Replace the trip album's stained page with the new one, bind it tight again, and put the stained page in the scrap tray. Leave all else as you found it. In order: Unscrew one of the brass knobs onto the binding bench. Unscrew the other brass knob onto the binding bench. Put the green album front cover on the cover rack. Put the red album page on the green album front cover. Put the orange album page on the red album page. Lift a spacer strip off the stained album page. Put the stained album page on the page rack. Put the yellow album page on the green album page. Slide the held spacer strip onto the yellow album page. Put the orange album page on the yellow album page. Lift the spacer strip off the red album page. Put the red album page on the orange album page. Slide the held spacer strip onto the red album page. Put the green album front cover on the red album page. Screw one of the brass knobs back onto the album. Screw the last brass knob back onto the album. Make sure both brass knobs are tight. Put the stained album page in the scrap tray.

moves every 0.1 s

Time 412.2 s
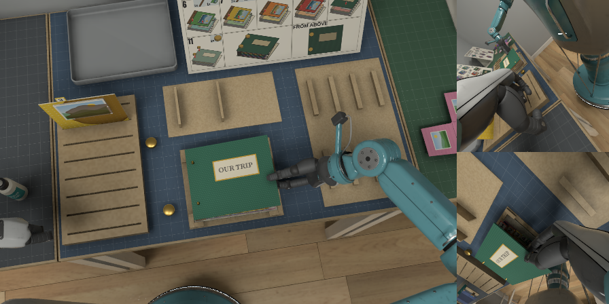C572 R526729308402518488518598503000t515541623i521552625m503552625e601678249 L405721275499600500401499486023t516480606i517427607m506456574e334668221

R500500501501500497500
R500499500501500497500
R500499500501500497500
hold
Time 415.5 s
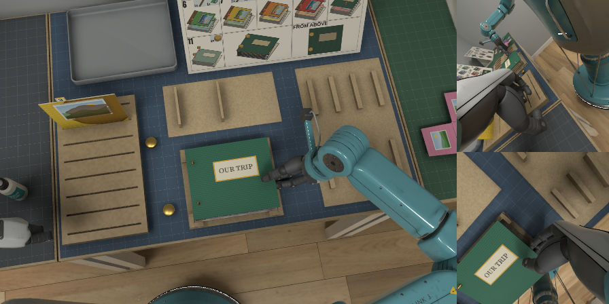C572 R525731308418555487555583508014t515533624i521562625m504562625e598684256 L405721275499600500401499486023t516480606i517427607m506456574e334668221

R505500501501500497500
R506500501500500498500
R505499501500500499500
R504499500
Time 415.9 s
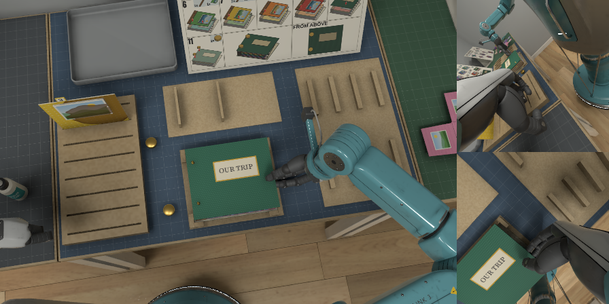C572 R527731308420559488558581508014t515533624i521562625m504562625e598684256 L405721275499600500401499486023t516480606i517427607m506456574e334668221

hold
hold
hold
R504498502500500498500
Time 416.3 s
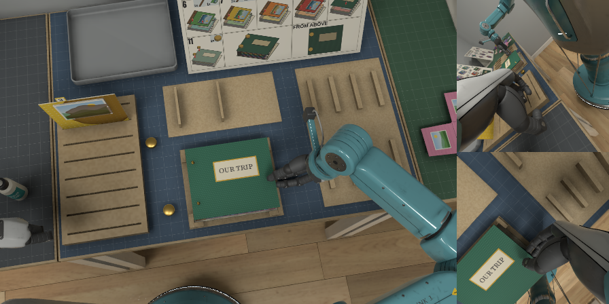C572 R528731308420559488559581508014t515533624i521562625m504562625e598683256 L405721275499600500401499486023t516480606i517427607m506456574e334668221

R508495503501500497500
R507492505502498496500
R505490505504494495500
R500489505505490495500
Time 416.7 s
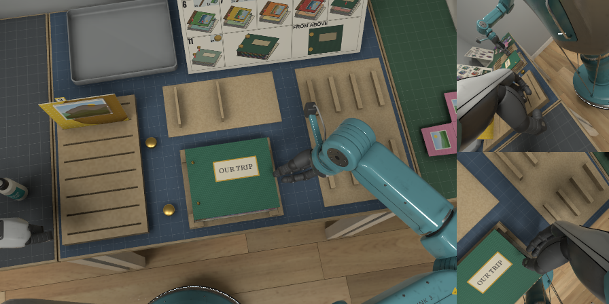C572 R531728310425565486563576515014t515533624i521562625m504562625e598683256 L405721275499600500401499486023t516480606i517427607m506456574e334668221

R496488505507486495500e495501510
R492489504508485495500
R491490504508485495500
R488491505508485495500
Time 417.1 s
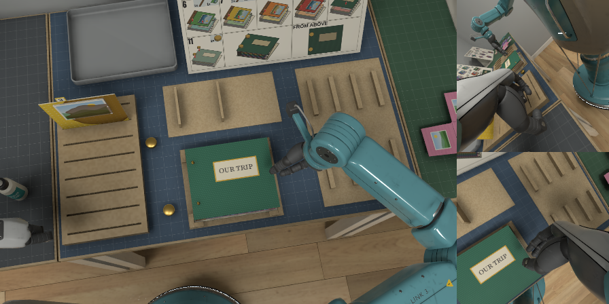C572 R528723312434572478563569537014t515533624i521562625m504562625e596684261 L405721275499600500401499486023t516480606i517427607m506456574e334668221

R485492507508485494500
R480493508508485494500
R475493509508486494500
R470493509509486493500
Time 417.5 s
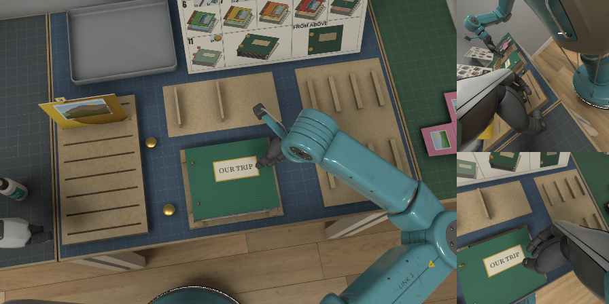C572 R519721315447581474558557558014t515533624i521562625m504562625e589688270 L405721275499600500401499486023t516480606i517427607m506456574e334668221

R468493508509486493500
R467494508509486493500e475498529
R467495508508486494500e476492527
R467497509508485494500e476489525
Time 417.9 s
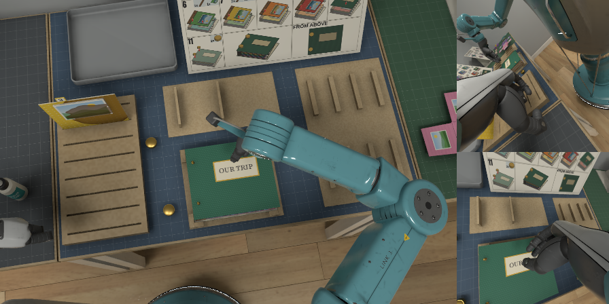C572 R506719319461589475549543576014t515533624i521562625m504562625e578689283 L405721275499600500401499486023t516480606i517427607m506456574e334668221

R468499510508485494500
R469500510509486493500e473495521
R468501509509486493500
R468502509509486494500
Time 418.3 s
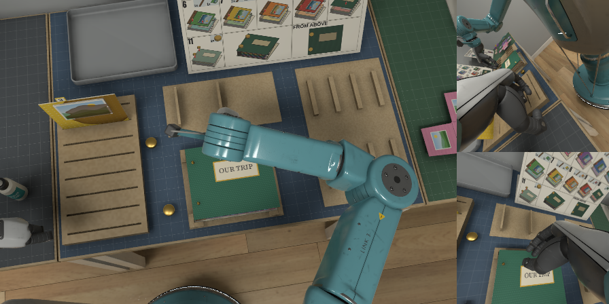C572 R493719323476595480535528589014t515533624i521562625m504562625e566686292 L405721275499600500401499486023t516480606i517427607m506456574e334668221

R467503509508487494500
R467504509508487494500
R467505509508486494500
R468505508508486494500
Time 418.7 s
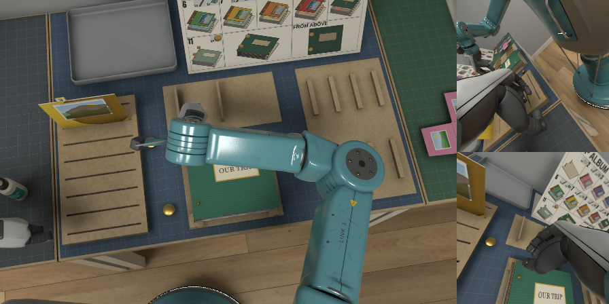C572 R479721327488598487518515597014t515533624i521562625m504562625e553686298 L405721275499600500401499486023t516480606i517427607m506456574e334668221

R467505507508487494500
R468509506508488495500e473498507
R469512505507489496500
R475513503506491496500
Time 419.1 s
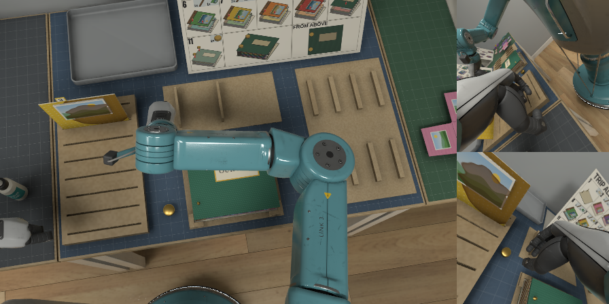C572 R466725330498600496502504600014t515533624i521562625m504562625e542685302 L405721275499600500401499486023t516480606i517427607m506456574e334668221

R480512502504493497500
R485510502503495498500
R489507501502496499500
R494503500
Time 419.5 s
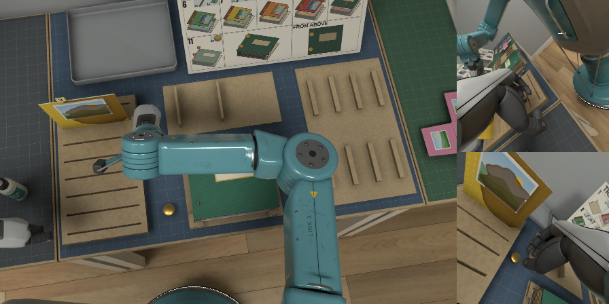C572 R461729331501600500495500600014t515533624i521562625m504562625e535687302 L405721275499600500401499486023t516480606i517427607m506456574e334668221

R498501500501499500500
R500500500
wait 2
Rt500498501i500502501
Rt500489503i501513503m500507502
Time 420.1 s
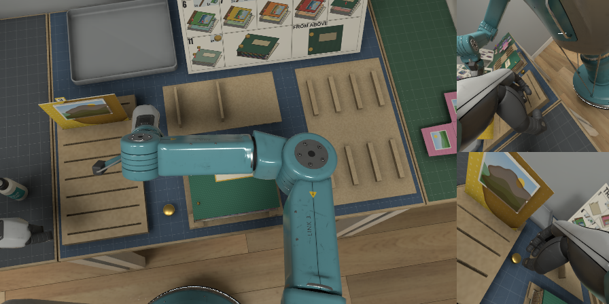C572 R461729331501600501494499600015t515532624i521563626m504562625e535687302 L405721275499600500401499486023t516480606i517427607m506456574e334668221

Rt500474502i502528502m501522503
Rt500463499i502536498m502535501
Rt500466497i502530496m502536498
hold
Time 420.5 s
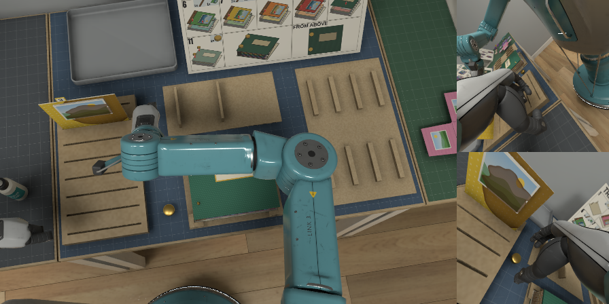C572 R461729331501600501494500600085t515497625i523599626m506595628e535687302 L405721275499600500401499486023t516480606i517427607m506456574e334668221

hold
hold
hold
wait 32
R499502500t500510502i500496501m500497500
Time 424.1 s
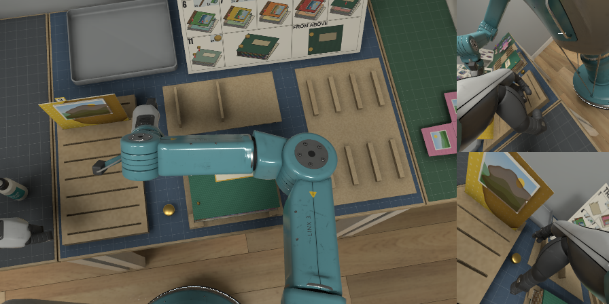C572 R461729331501600501494500600096t515488623i524606624m506606625e535687302 L405721275499600500401499486023t516480606i517427607m506456574e334668221

R498504501t500515502i500491501m500491500
R497506500t500516501i500488501m500488500
R496508500t500512500i500488500m500488500
R496510500500501501500t500511500i500489500m500488500
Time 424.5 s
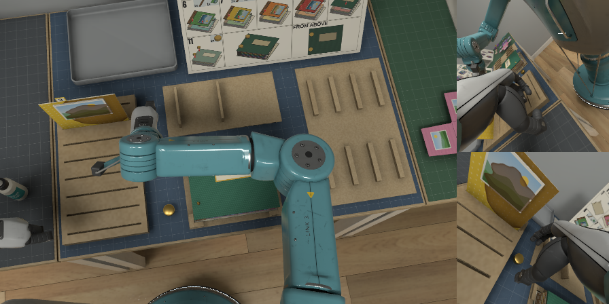C572 R459731331501600500494500600073t515505624i524593626m506594625e534688302 L405721275499600500401499486023t516480606i517427607m506456574e334668221

R497512499t500513500i500489500m500488500
R498513499t500508500i500489500m500488500
R499513499t500505500i500490500m500489500
R500512500t500503500i500495500m500495500e501502499
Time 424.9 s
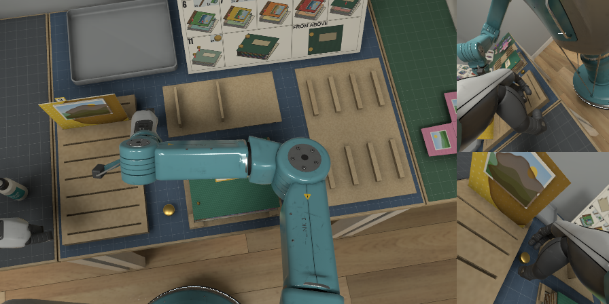C572 R458737331500600500495500600049t515516625i524579626m506579626e533691301 L405721275499600500401499486023t516480606i517427607m506456574e334668221

R501510500t500501500i500499500m500499500
R501507500t501510499i500495499m500496499
R500506500t500501500i500498500m500499500
Rt500509498i499494499m500494498
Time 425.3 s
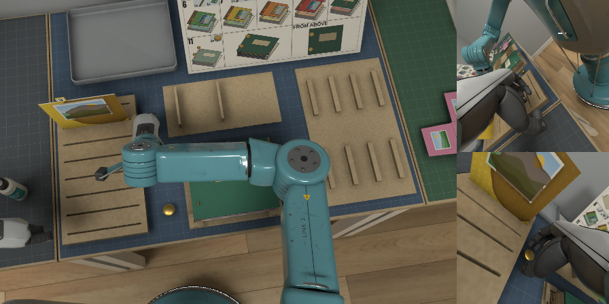C572 R459740331500600500495500600039t516521624i524575625m506576625e534692301 L405721275499600500401499486023t516480606i517427607m506456574e334668221

R500501500t499496500i500501500m501500500
hold
hold
hold
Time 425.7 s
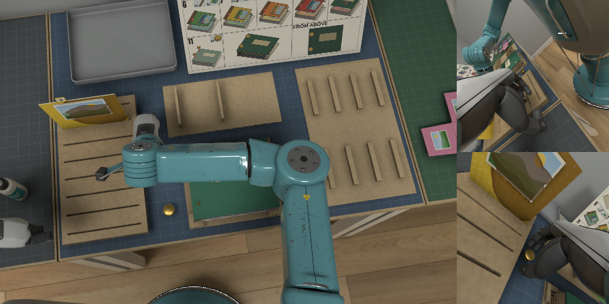C572 R459740331500600500495500600042t515518624i524575625m507575625e534692301 L405721275499600500401499486023t516480606i517427607m506456574e334668221

Rt500505500i500496500m500496500
hold
Ri500496500m500495500
Rt500504500i500496500m500496500
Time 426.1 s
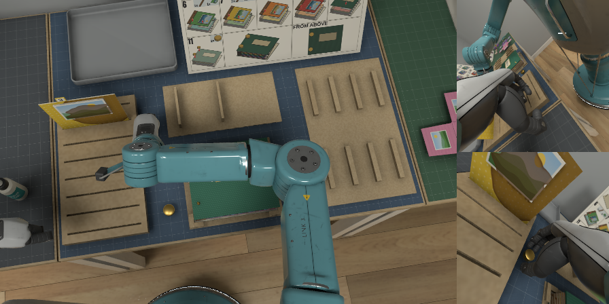C572 R459740331500600500495500600032t515523624i524571625m507570625e534692301 L405721275499600500401499486023t516480606i517427607m506456574e334668221

Rt500503500i500496500m500496500
Rt500503500i500496500m500496500
Rt500504500i500496500m500496500
Ri500496500m500495500
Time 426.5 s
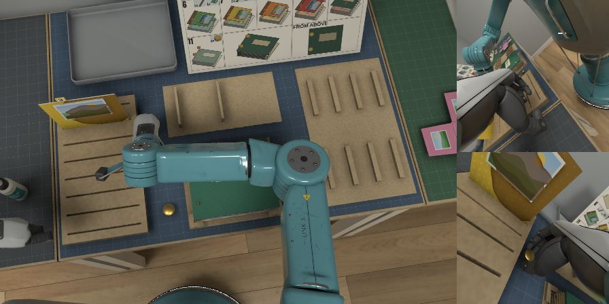C572 R459740331500600500495500600024t515527624i524566625m507566625e534692301 L405721275499600500401499486023t516480606i517427607m506456574e334668221

Rt500504500i500496500m500495500
Rt500504500i500496500m500495500
Rt500499500i500496500m499500500
Rt500501500i500499500m500499500
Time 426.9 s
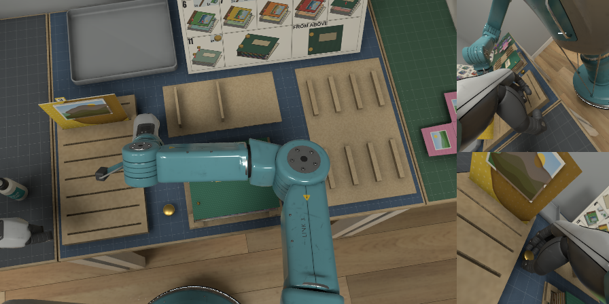C572 R459740331500600500495500600020t515528625i524562626m506563626e534692301 L405721275499600500401499486023t516480606i517427607m506456574e334668221

Rt501510497i499497499m499495498
Rt502520494i499493497m500491496
Rm499491496
Ri499492497m500491496
